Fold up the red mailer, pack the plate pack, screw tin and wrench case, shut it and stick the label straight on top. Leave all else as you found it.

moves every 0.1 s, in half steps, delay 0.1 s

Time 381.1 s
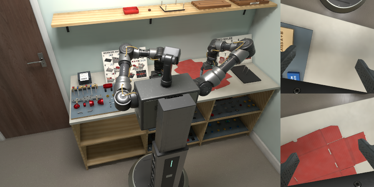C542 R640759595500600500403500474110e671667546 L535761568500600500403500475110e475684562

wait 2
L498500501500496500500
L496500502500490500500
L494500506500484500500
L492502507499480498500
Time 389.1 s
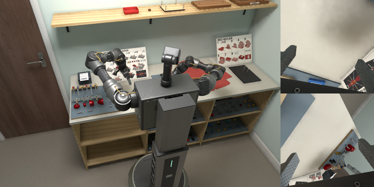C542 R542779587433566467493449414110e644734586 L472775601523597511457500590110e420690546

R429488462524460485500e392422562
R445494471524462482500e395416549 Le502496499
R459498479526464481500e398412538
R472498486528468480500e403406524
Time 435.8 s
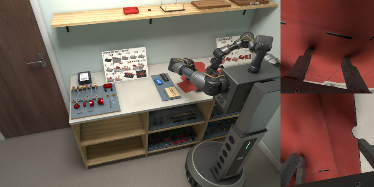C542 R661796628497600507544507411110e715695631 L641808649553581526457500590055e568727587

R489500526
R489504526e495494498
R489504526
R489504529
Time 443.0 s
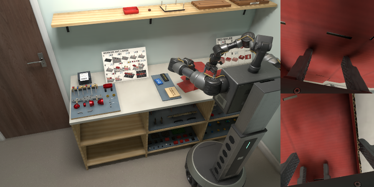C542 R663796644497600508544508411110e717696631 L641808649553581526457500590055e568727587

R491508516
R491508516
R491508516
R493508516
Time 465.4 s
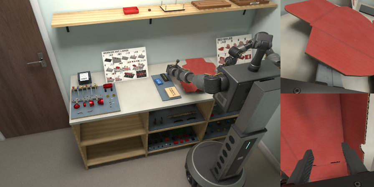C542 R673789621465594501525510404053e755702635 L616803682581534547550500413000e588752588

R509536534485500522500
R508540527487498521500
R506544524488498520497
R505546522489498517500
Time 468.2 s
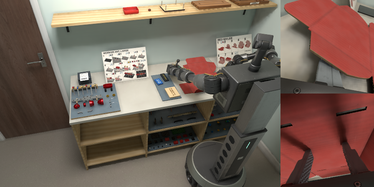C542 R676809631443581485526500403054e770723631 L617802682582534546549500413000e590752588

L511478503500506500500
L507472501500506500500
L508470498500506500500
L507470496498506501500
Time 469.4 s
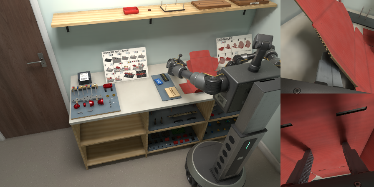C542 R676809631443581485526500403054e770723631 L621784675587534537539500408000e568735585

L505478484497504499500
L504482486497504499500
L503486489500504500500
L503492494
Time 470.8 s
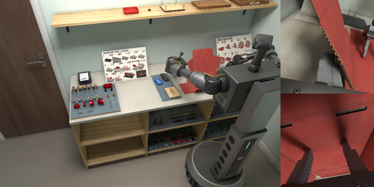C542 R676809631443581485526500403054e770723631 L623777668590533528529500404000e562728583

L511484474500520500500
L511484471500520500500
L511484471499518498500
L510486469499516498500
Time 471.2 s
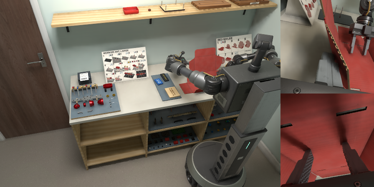C542 R676809631443581485526500403054e770723631 L625773662593534515516500401000e562724584

L510486469500514500500
L508488468500512500500
L508490468499510498500
L506490469499510498500
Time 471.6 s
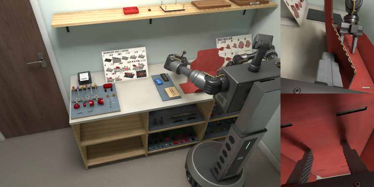C542 R676809631443581485526500403054e770723631 L627770654594534506507500400000e560721583

L506490469500508500500
L505494472500506500500
L505496477
L505498484
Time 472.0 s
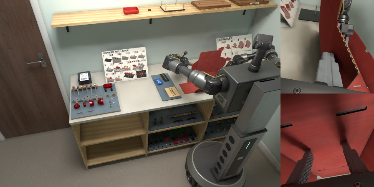C542 R676809631443581485526500403054e770723631 L628768647594534502502500400000e556717580

L503498489
hold
hold
L499502503
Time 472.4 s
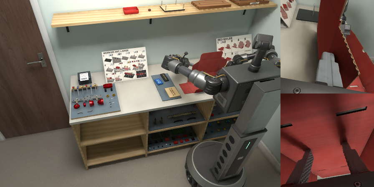C542 R676809631443581485526500403054e770723631 L629768645594534502502500400000e554716579

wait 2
L497504511
L495506519500498500500
L495510528500496500500
L493512533498494501500
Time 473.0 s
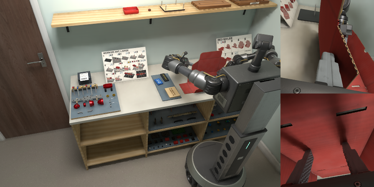C542 R676809631443581485526500403054e770723631 L628768648594534503503500400000e555717579

L493516541497490499500
L492520548500488500500
L489524550500486500500
L487524551500484500500
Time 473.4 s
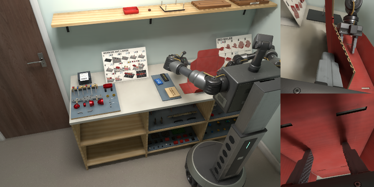C542 R676809631443581485526500403054e770723631 L626772657594533510511500401000e560722582

L489526550500482500500
L490528549500482500500
L489528547498484501500
L490528540498484501500
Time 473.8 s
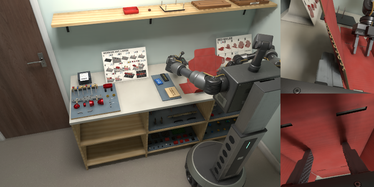C542 R676809631443581485526501403054e770723631 L624776665592533520521500402000e563726584

L491522530500488500500
L495516521500492500500
L498508513500494500500
hold
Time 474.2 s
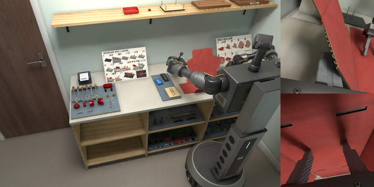C542 R676809631443581485526500403054e770723631 L623779670590534526528500404000e566730585

hold
L499504503
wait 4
L498504505
L498506505
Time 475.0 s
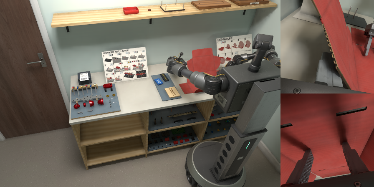C542 R676809631443581485526500403054e770723631 L623780671590534527529500404000e566731585

hold
hold
hold
L499504507
L499506510500498500500
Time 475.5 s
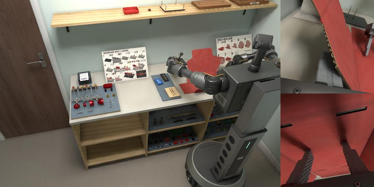C542 R676809631443581485526500403054e770723631 L623780671590534527529500404000e567731585

L500506512
L500508512500496500500
L500508512
L499508510499496503500
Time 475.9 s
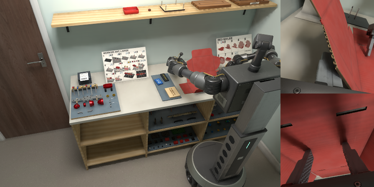C542 R676809631443581485526500403054e770723631 L623781672590533529531500405000e568732586

L499506507
L500504504500500500500
hold
hold
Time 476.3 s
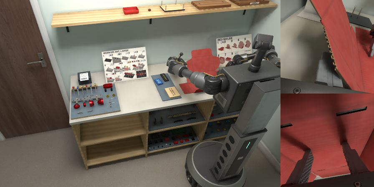C542 R676809631443581485526501403054e770723631 L623782673589534530532500405000e568732586

R504516498500500496505
R508506498502500495506
R518494499503500494500
R530484501502500492508
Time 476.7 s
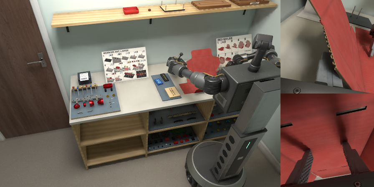C542 R677809631444582485526500403060e771722631 L623782674589534530532500405000e568732586

R543478508502500492500
R555484513503502489507
R562488516502502487500
R563492515502500487507e526468493
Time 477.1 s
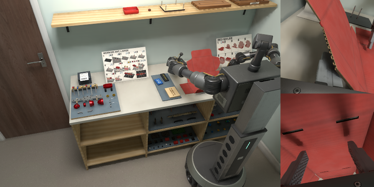C542 R687805633450586488525500403075e777717629 L623782674589534530532500405000e568732586

R567494518504500486500
R570496519504502486508
R571500520504502486500
R568504520502502487506
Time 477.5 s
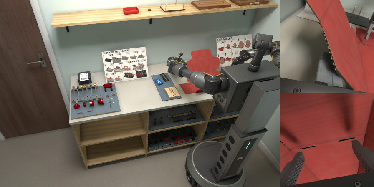C542 R701804637458590490524500403090e784712626 L623782674589534530532500405000e568732586

R568506520502502487500
R564508517502500487504
R556514515503500489500e516490491
R545516512502500492500
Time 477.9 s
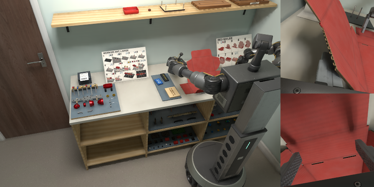C542 R715805641466594492523500403100e789710624 L623782674589534530532500405000e568732586

R530520509
R516520505
R507516501
hold
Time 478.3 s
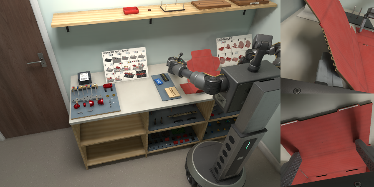C542 R720809642468595492523500403100e790711623 L623782674589534530532500405000e568732586

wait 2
L500500500
R500504500
R500510500
R500514500
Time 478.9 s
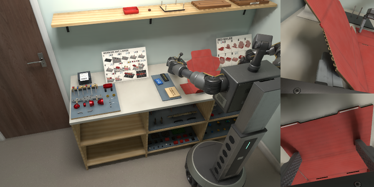C542 R720809642468595492523500403100e790711623 L623782674589534530532500405000e568732586

R500520500
R500522500
R500524500
hold
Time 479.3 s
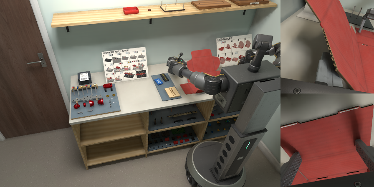C542 R720809642468595492523500403100e790711623 L623782673589534530532500405000e569732586

hold
R500526500
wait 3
L502498499
L504494491500502500500
L506488483500506500500
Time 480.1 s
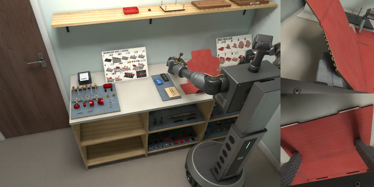C542 R720809642468595492523500403100e790712623 L623781673589534530532500405000e568732586

L508484477498508501500
L509480470498512501500
L510478465500514500500
R500526500 L511478462499516498500
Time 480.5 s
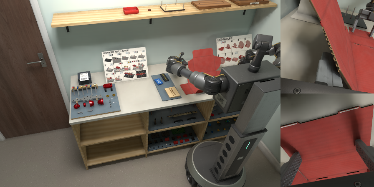C542 R720809642468595492523500403100e790712623 L624777667591534525527500404000e563728584

L511476462497518499500
L513480461498518501500
L514482458500516500500
L514486456500516500500
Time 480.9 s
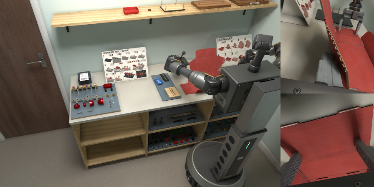C542 R720809642468595492523500403100e790712623 L627772658593534514515500401000e559722582

L512486455500514500500
L513488457500510500500
L514492458497508499500
L514496458497504499500
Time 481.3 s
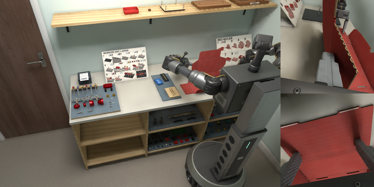C542 R720809642468595492523500403100e790712623 L629769647594534505506501400000e554717578

L515496457
L513498457500498500500
L513502457500496500500
L514508458500492500500
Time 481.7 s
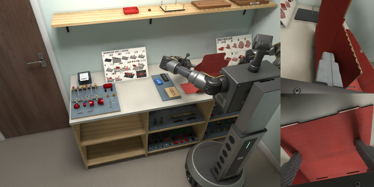C542 R720809642468595492523500403100e790712623 L632768638594534505505500400000e550714574

L514510458499492498500
L514512458497490499500
L511514462498490501500
L508516461500490500500
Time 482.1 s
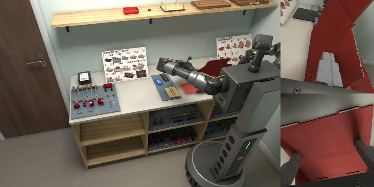C542 R720809642468595492523500403100e790712623 L635769629593534511512500401000e543714568

L508520461500490500500
L511524462497492499500
L513526465497492499500
L512526464500494500500
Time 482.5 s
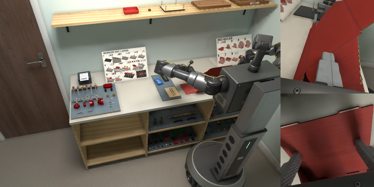C542 R720809642468595492524500403100e790712623 L637774619592534519520500402000e538717561

L510524465500494500500
L509524467e493510488
L508522473
L507520480
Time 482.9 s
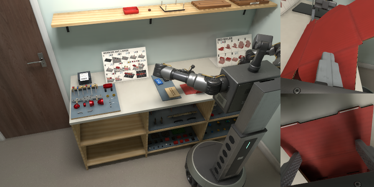C542 R720809642468595492524500403100e790711623 L638778612591534522524500403000e537719558

L504518486
L503508496
hold
hold
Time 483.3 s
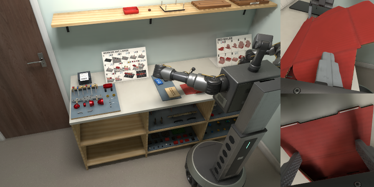C542 R720809642468595492524500403100e790711623 L639781608591534522524500403000e536721557

L502502504
hold
hold
hold
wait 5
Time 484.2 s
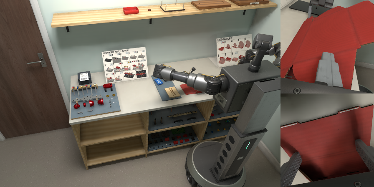C542 R720809642468595492524500403100e790711623 L639781608591534522524500403000e536721557

hold
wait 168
L499498510
L496492518
L495484528
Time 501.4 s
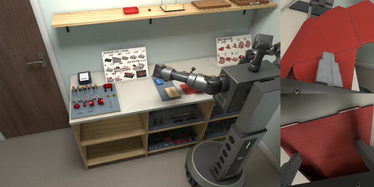C542 R720809642468595492524500403100e790711623 L639780609591534522523500403000e536721557

L494480535500502500500
L492476543500504500500
L492476548498506501500
L490474551498508501500
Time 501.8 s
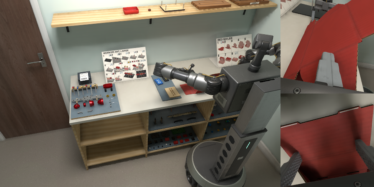C542 R720809642468595492524500403100e790711623 L637774617592534520521500402000e538717561

L490478551500508500500
L488482552500510500500
L487486555500510500500
L488488557500508500500
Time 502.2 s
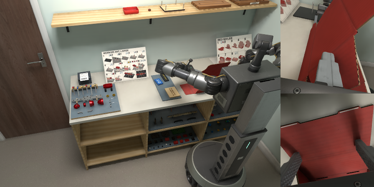C542 R720809642468595492524500403100e790711623 L635770626593534514515500401000e541715564

L488492557500506500500
L486496558
L487502560
L487506560498496501500
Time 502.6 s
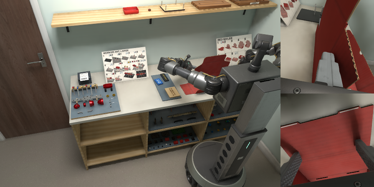C542 R720809642468595492524500403100e790711623 L632768638594534510511500401000e548715572

L486508558498494501500
L485510556500490500500
L483512555500488500500
L478516555500486500500
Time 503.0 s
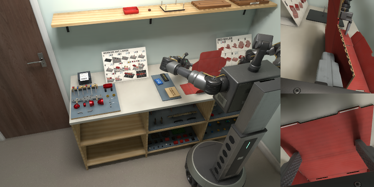C542 R720809642468595492524500403100e790711623 L629769648593534515516500401000e551717575

L475518555500486500500
L479520548500486500500
L482518542500488500500
L485514531500490500500
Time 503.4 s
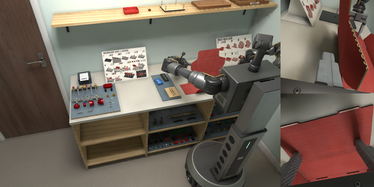C542 R720809642468595492524500403100e790711623 L624772658591534523525500403000e554722578

L489512522
L493508513
L499506507
hold
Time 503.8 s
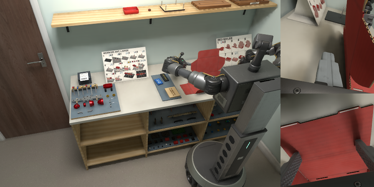C542 R720809642468595492524500403100e790711623 L622774661590534526528500404000e556724579

hold
hold
L494510501499500503500
L488516495497502504500
L480524488497506506500
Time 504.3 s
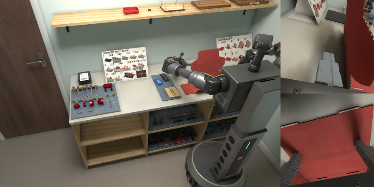C542 R720809642468595492524500403100e790711623 L621775660590535526528500404000e555724578

L473532485498508508500
L470540482497510511500
L470546478497510511500
L477548479497512511500
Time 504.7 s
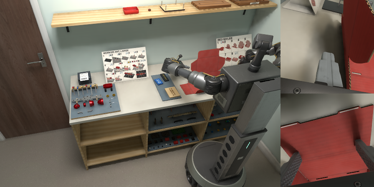C542 R720809642468595492524500403100e790711623 L616782657589541520522500402000e555723578

L484550479498512513500
L495550478496512514500
L502550478495510512500
L509550479497510511500
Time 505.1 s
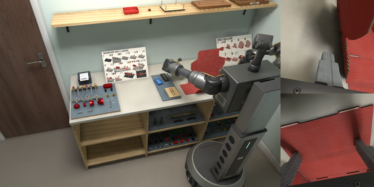C542 R720809642468595492524500403100e790711623 L613791651587549512514500401000e556724579

L514550481499510510500
L517548481499510510500
L516544484499508510500
L515532490499506507500
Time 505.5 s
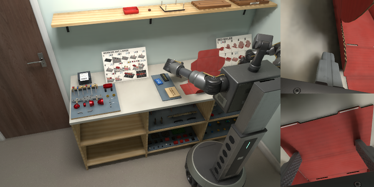C542 R720809642468595492524500403100e790711623 L616801646584555506507500400000e559725582

L510524492498504505500
L504514498
hold
hold
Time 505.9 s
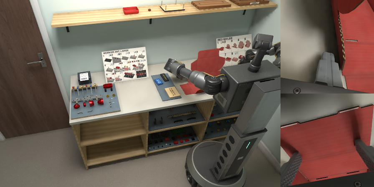C542 R720809642468595492524500403100e790711623 L617805644582557504505500400000e561726583

hold
hold
hold
L503502505
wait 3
L503500501
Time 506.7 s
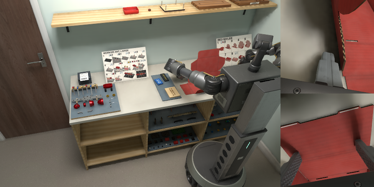C542 R720809642468595492524500403100e790711623 L618805645582557504505500400000e561726583

L505498497
L509498491
L510498485
L511498478500498500500
